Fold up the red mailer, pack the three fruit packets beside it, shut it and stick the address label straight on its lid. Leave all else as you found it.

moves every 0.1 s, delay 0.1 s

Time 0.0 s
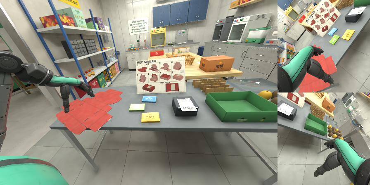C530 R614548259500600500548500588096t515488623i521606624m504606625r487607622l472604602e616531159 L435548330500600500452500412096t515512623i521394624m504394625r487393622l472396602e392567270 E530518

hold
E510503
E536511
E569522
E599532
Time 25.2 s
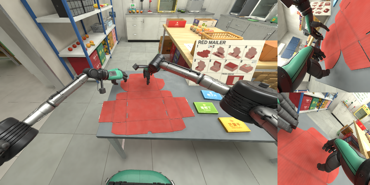C546 R517599378499600505485495599056t515511624i521582625m504582625r488583622l472585610e580548290 L472600375506587549407523470045t515483625i521423626m504424625r488423622l472421609e409568272 E502536

R492498504501506500500 L496498524508516503500
R495499503501504500500 L498498516505510502500
R498499501500502500500 L500499505502504501500
hold
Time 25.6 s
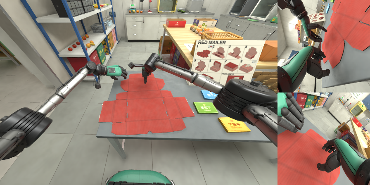C546 R514598380500600506493494600056t515511624i521582625m504582625r488583622l472585610e576547291 L471599384514582555403521492045t515483625i521423626m504424625r488423622l472421609e417566279 E502536

hold
hold
hold
Li500499500
L500500500t500506501i499492501m500510495r500504498
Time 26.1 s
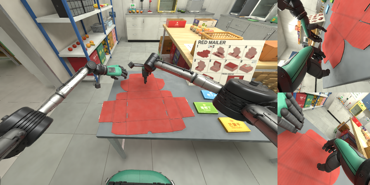C546 R514598380500600505493495600056t515511624i521582625m504582625r488583622l472585610e575547291 L471599384514582555402521493045t515483625i521423626m504424625r488423622l472421609e417566279 E502536

Lt500516501i497482501m500522482r500519489l503514498
Lt500524499i495479499m501530464r502536466l505531485
Lt500523498i495480497m502522460r503531456l507538464
Lm502510469r502515459l504524456
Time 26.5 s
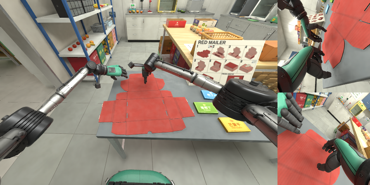C546 R514598380500600505493495600056t515511624i521582625m504582625r488583622l472585610e575547291 L471599384514582555402521493056t515498626i518407627m505447606r488445608l475438606e417566279 E502536

Lm501502488r501503481l501508467
Lm500500495r500500494l500500485
Lm500500498r500500498
L500502500t500490501i500504501r500499496l500499498
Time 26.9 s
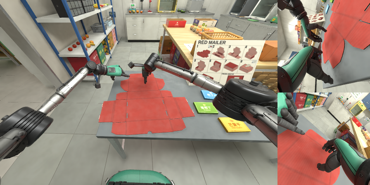C546 R514598380500600505493495600056t515511624i521582625m504582625r488583622l472585610e575547291 L471599384514582555402521493071t515512623i515394624m506457577r490461570l478462561e417566279 E502536

L501506500t500485502i500510502
R499506500e499498501 L502508500t500485498i500511501m500500499
R499519500 Lt500488492i500513496
R500525500 Lt501488485i500511492
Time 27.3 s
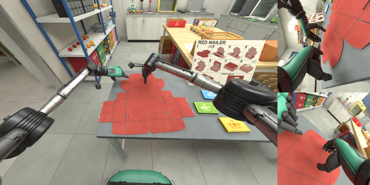C546 R514599380500600506493494600056t515511624i521582625m504582625r488583622l472585610e575547291 L471601384514582555402521493053t515498624i515404626m506457575r490460566l478461559e418567279 E502536

R500521499 Lt501490485i500512484
R500512499 Lt500495491i501510486
R501505499 L500500499t500496495i500503492
R501503499 Lt499500500i500499500
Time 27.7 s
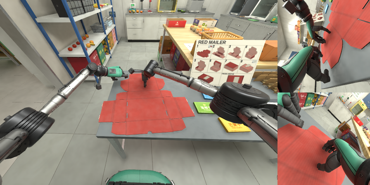C546 R514607380500600505493495600056t514511624i521582625m504582625r488583622l472585610e574550291 L472602384514582555402521493031t516485608i516421610m506457574r490460566l478461559e418567279 E502536

Lt500495499i500504499m500500499r500500499
Lt500499499i500502498m500500501r499500500
Lt500497499i500503499m500500499r500500499
Rt501500501 Lt500501500i500499500m500500501r500500501
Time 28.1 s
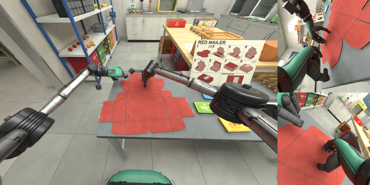C546 R514607380500600505493495600056t515511624i521582625m504582625r488583622l472585610e574550291 L472602384514582555402521493026t516482607i516424608m506457574r490460566l478461559e418567279 E502536

R500506500
R500508500
R501510499
R501511499
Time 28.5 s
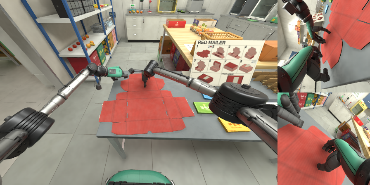C546 R514607381499600505493495600056t514511625i521582625m504582625r488583622l472585610e573550291 L471602384514582555402521493028t516482607i516423608m506457575r490460566l478461559e418567279 E502536

hold
hold
R501512500 L501509501
R501513500t502499500 L502517501
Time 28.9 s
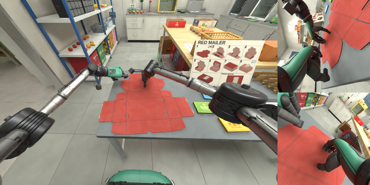C546 R514607381499600505493495600055t514512625i521582625m504582625r488583622l472585610e573550291 L472602385514582556402521493028t516482607i516423608m506457575r490460567l478461559e418567279 E502536

L503521501
Rt503500500 L502520502
L502514501
hold
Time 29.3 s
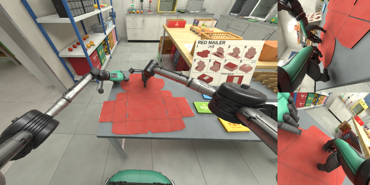C546 R514607381499600504493496600056t514511624i521582625m504582625r488583622l472585610e573550292 L473609384514582555402521493028t516482607i516423608m506457575r490460567l478461559e421569279 E502536

hold
Rt503500501
Rt504500501
hold
R501513499 L499501503
L499501504
hold
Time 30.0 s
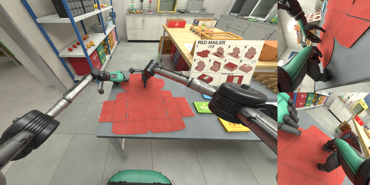C546 R514607381499600504493496600056t514511624i521582625m504582625r488583622l472585610e573550292 L472610385514582556402521493028t516483607i516423608m506457575r490460567l478461559e421570279 E502536

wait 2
Rt504500501 L501502501
L501503501
L503503501
L504503502
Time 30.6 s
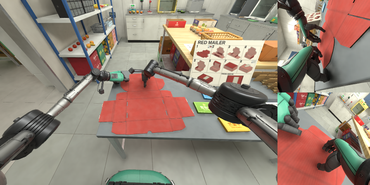C546 R514607381499600504493496600055t515512624i521582625m504582625r488583622l472585610e573550292 L473611385514582556402521493028t515483607i516423608m506457575r490460567l478461559e422570280 E502536

Rt505499501 L506503502
L506503502
L506502502
L506502502
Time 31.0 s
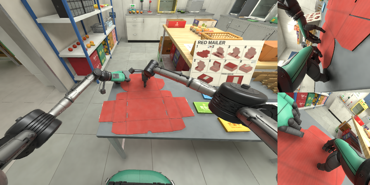C546 R514607381499600504493496600055t515512625i521582625m504582625r488583622l472585610e573550292 L475611385513582556402521493028t515483607i516423608m506457575r490460567l478461559e423570280 E502536

L505503502
Rt505498500 L500502502t502499499
hold
hold
